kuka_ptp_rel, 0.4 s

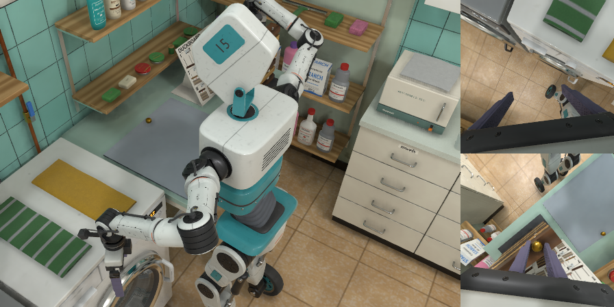R joints 141 77 -117 86 -81 114 -128, 384 -521 1142, 0 0 -100, 69 72 0, 35. L joints 55 135 -79 130 100 -64 35, 150 517 947, 0 0 -100, 64 -76 -1, 128. Torso joints 389. Base. Camera -519 990 2254, 38 -60 -71, -82 -57 5

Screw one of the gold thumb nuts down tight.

R: PTP_REL {A1 -0.03, A2 -0.05, A3 -0.01, A4 -0.03, A5 0.02, A6 -0.02, A7 0.02}
R: GRIP(18.3)
L: PTP_REL {A1 -0.01, A2 -0.06, A3 0.01, A4 -0.05, A5 0.00, A6 -0.01, A7 0.01}
